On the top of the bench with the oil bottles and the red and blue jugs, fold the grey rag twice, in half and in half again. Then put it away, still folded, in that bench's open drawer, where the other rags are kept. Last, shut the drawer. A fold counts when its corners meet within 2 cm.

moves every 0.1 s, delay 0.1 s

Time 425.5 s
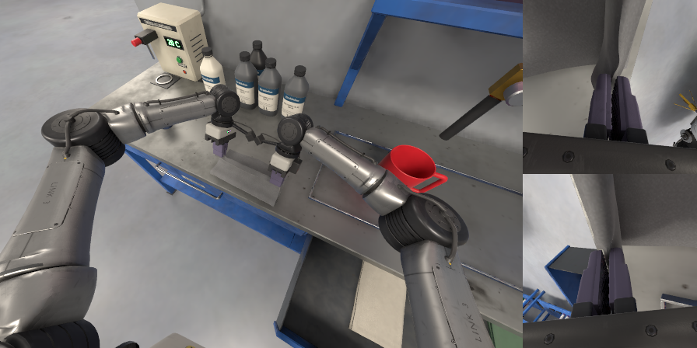C559 R515627321475587458545549575005e576590276 L467626350475587458455451425004e417573320 E520559

R508519515494501504500 L509520517494501504500e539506506
R505515509496501502500 L506516512496501503500e529508503
R502508505498500501500 L503509506
hold
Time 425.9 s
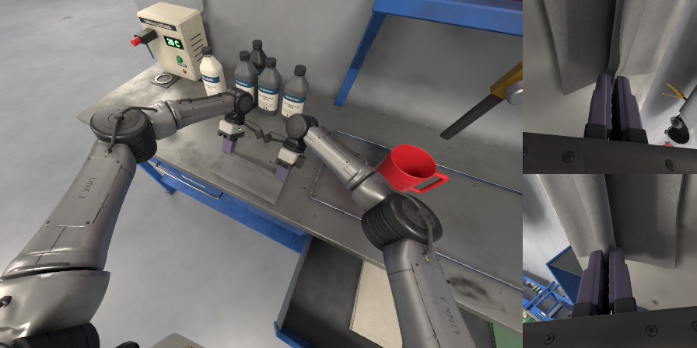C559 R518634327470582451543557570005e570593277 L471634356470582451456443430004e430576322 E520559

R500501500
hold
R500500500500500500533 L500500500500500500534
R500500500
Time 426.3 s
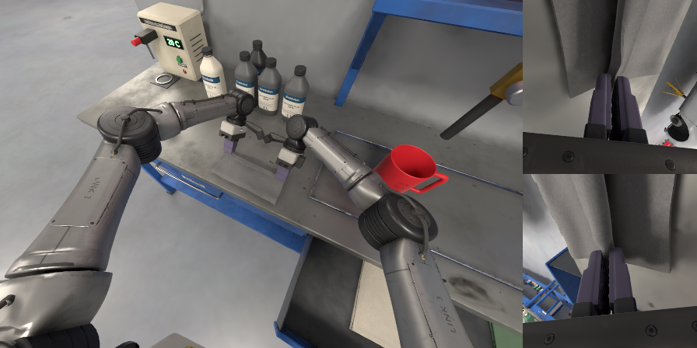C559 R518635327470582451543557570005e570593277 L471635356470582452456443430004e429576322 E520559

hold
hold
hold
hold
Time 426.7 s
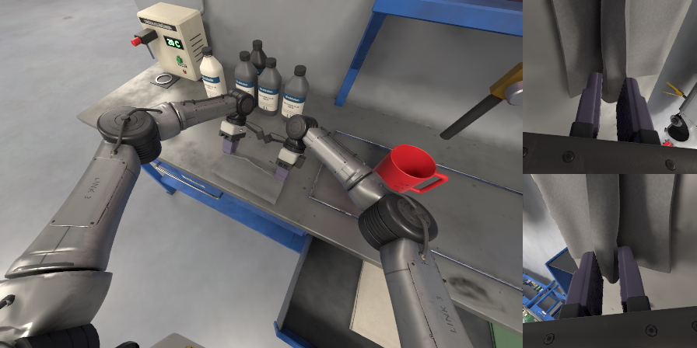C559 R518635327470582451543557570028e570593277 L471635356470582452456443430027e429576322 E520559

hold
hold
L500500501
R501500502503500498500 L501501503503500498500
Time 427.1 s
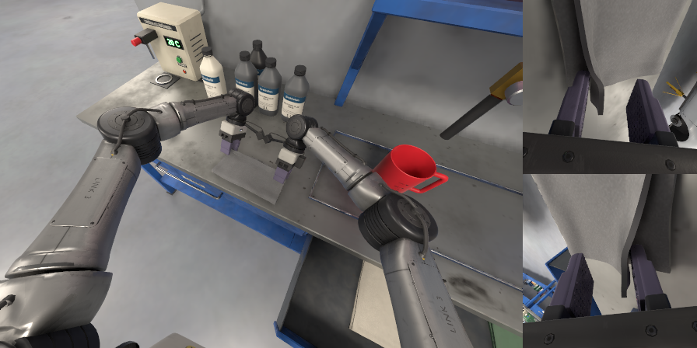C559 R518635327470582451543557570038e570593277 L471635357470582452456443430038e430576322 E520559

R503501505507500496500 L502501505507500496500
R504502507511500494500 L504501507511500494500
R505503509513500493500 L506502509514500492500
R506502510514500492500 L506503511515500491500
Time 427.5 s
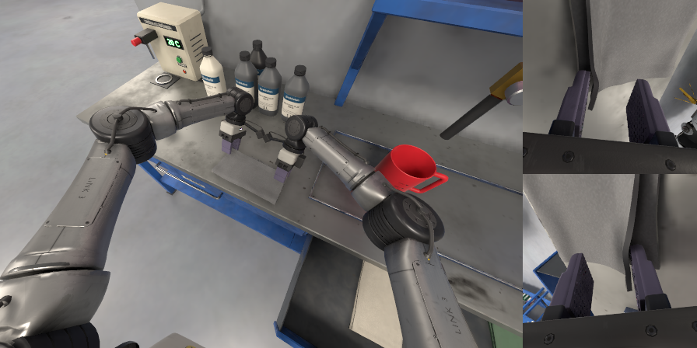C559 R519635329475589461546546576038e572592277 L472635359475589462453454424038e427575322 E520559

R506502512515500492500 L507503513516500491500
R507503514516500491500 L508503515516500491500
R510503516516500491500e508489500 L510502517516500491500e490496497
R510499517516500492500 L510495517516500491500e489494498
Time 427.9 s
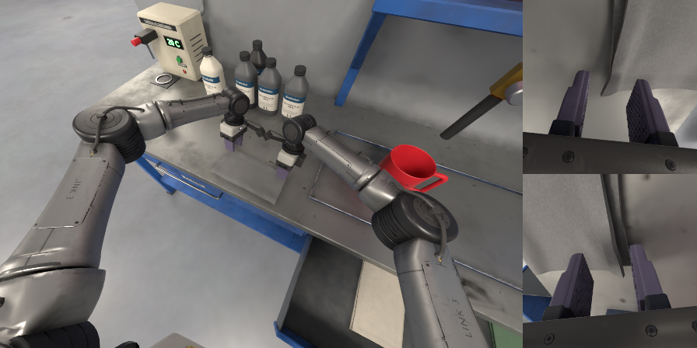C559 R523637335489598484551520584038e576588276 L476636365489598485448482416038e420574321 E520559

R511493516515500492500 L508485515514499492500e487490497
R513481503511500494500 L502480505510495494500e483489497
R517472487507500496500 L497482494506491497500
R524477471 L496490491502487499500
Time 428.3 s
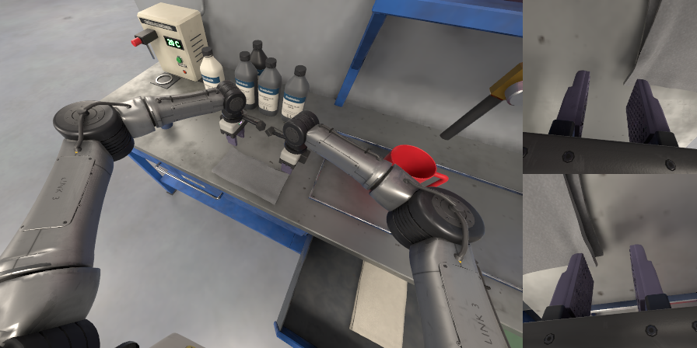C559 R527632338497600500552502586038e580584275 L477631368497600500452499413038e415571320 E520559

R529488460 L498496492500483499500
R531493456 L498499494500481499500
R530494456 L497500494500481500500
R530495456 L496500494500482500500
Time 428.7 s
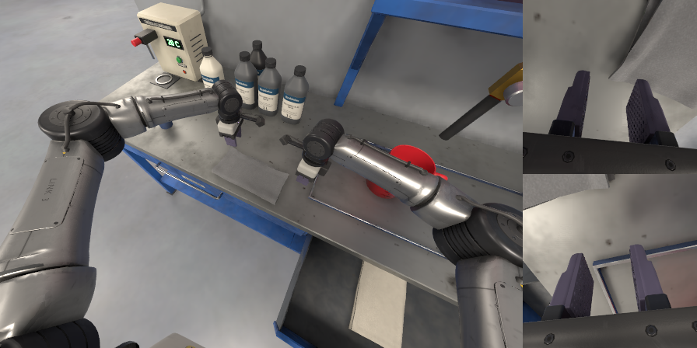C559 R540626320498600502552500586038e602580264 L476629365498600501477501403038e410570319 E520559

R531495456 L496500493500482500500e494497498
R531495455 L496501492500481500500e494496498
R531494455e536493463 L496501491500481500500
R531494455 L496500490500481500500
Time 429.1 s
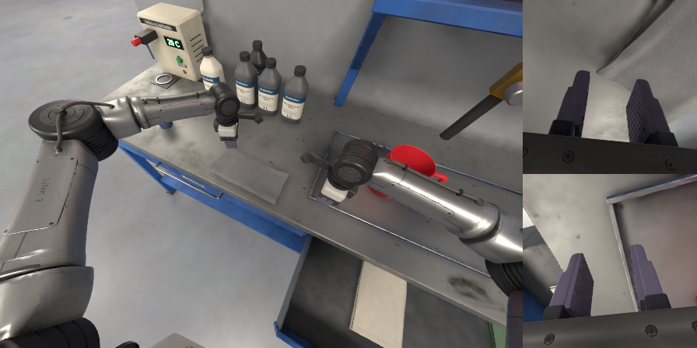C559 R553623301498600502552500586038e618579249 L474629362498600501504501400038e407568318 E520559

R530494456 L495499491500482499500
R528496459 L495501491499482499500
R524496464 L495501491499481500500
R520496472 L496500491500481500500
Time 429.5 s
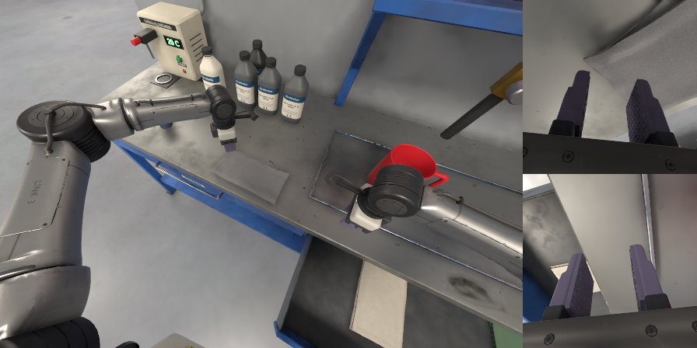C559 R564620284498600502552500586038e629577233 L472629358499600500531500405038e404568316 E520559

R515497480 L496500491500482500500
R508499489 L495500491500482500500
L495501491500481500500e493497497
L495500492500481499500
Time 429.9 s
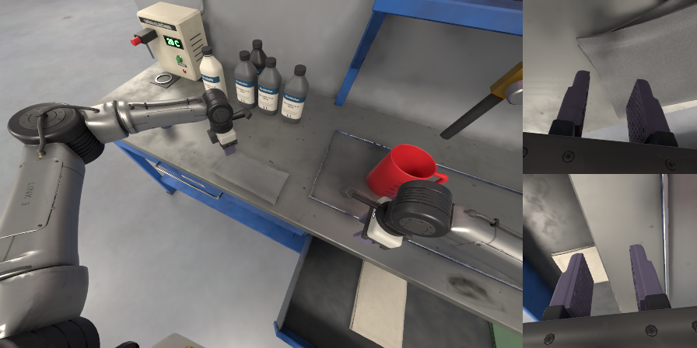C559 R568620279498600501552500586038e632577226 L470629354499600500555501417038e400568315 E520559

L495500492500482499500
L496500491500482500500
L496501490500482500500
L496501491500482500500
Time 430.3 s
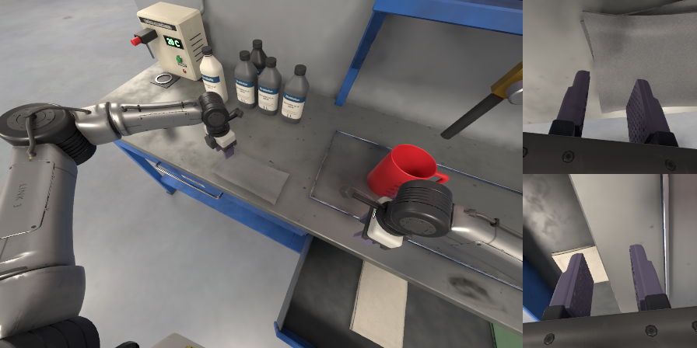C559 R568620279498600501552500586038e632576226 L468629350500600500575501434038e397568314 E520559

L496501493500484500500
L497500495500488500500
L498500496500491499500
L499500497
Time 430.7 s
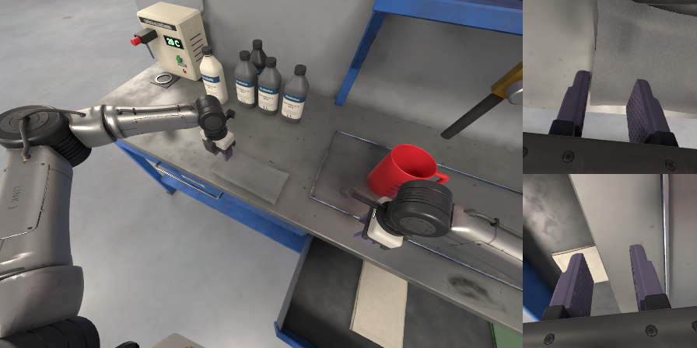C559 R568620279498600501552500586038e632577226 L467629348500600500586500449038e395568313 E520559

hold
hold
hold
L503509502
L506518504e510505505
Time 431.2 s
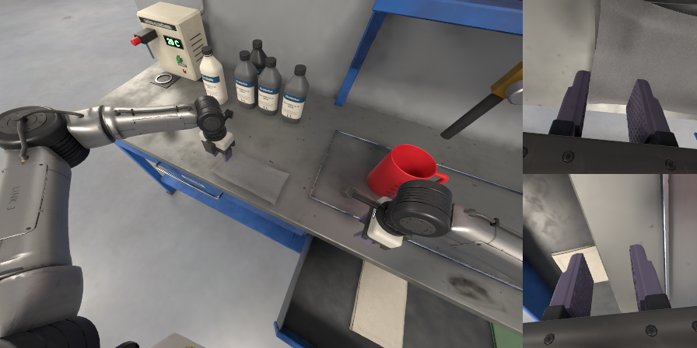C559 R568620279498600501552500586038e632577226 L467629348500600500587500451038e395569313 E520559

L507522504e510506505
L506520503
L503517501
L501512500
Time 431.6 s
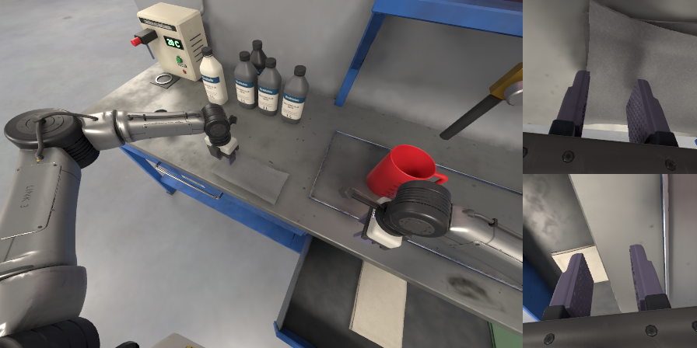C559 R568620279498600501552500586038e632577226 L470638349500600500587500450038e398572314 E520559

L500506500
hold
hold
hold
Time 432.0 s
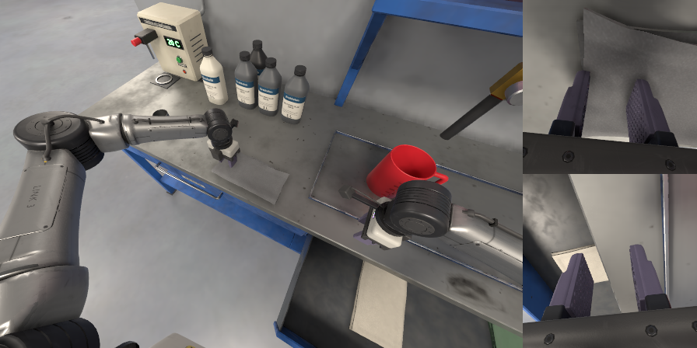C559 R568620279498600501552500586038e632577226 L470640349500600500587500450038e399573314 E520559

L500502500
L500503500
L500505500
L499506500
L500500500
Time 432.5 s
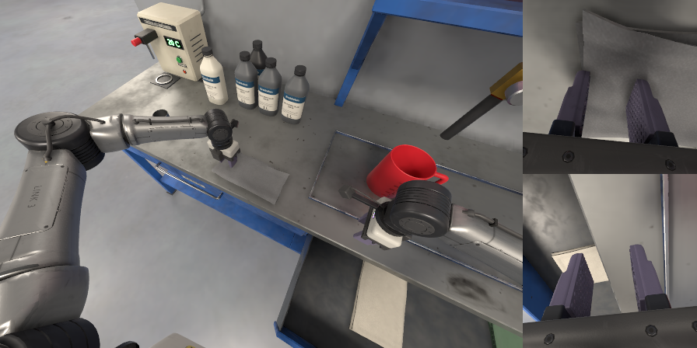C559 R568620279498600501552500586038e632577226 L470641349501600500587500450037e399573314 E520559

hold
hold
hold
hold
hold
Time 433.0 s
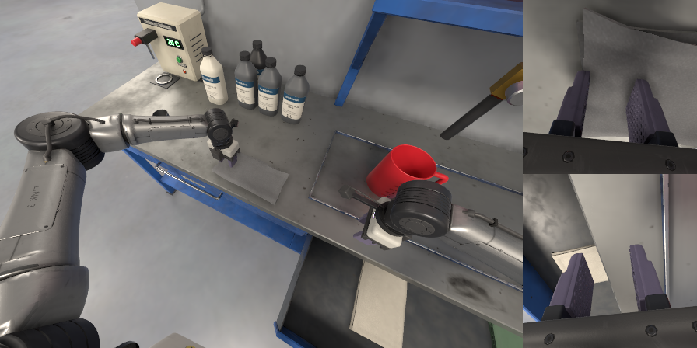C559 R568620279498600501552500586038e632577226 L470640349500600500587500450038e399573314 E520559

L499501499
L499502499499499501500
L499503499
L499504499
L499504499500499500490
L499503499500499500490
L499503499500500501490
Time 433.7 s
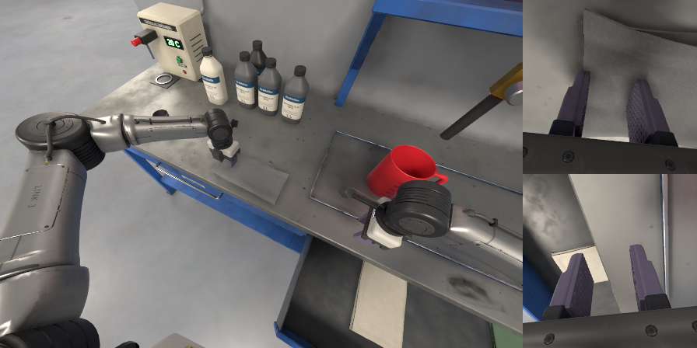C559 R568620279498600501552500586038e632577226 L470640349500600500588500452038e399573314 E520559

L499504499
L499504500500500500490
L499504499500500500490
L499503499499500500490
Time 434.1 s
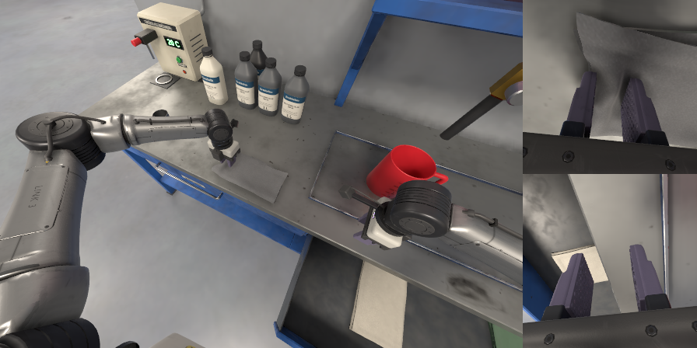C559 R568620279498600501552500586038e632577226 L470641349500600500587500451019e399573314 E520559

L499504499499500501490
L499504499500500501491
L499504499500500501494
L499504499500500500494
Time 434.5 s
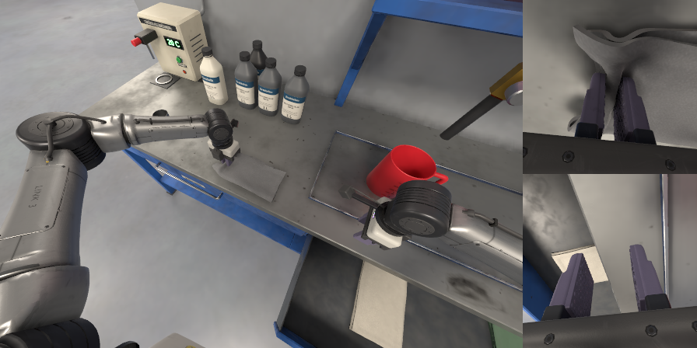C559 R568620279498600501552500586038e632577226 L470640349500600500587500451011e399573315 E520559

L499504499500500500495
L499504499500500500495
L499504499500500501495
hold
hold
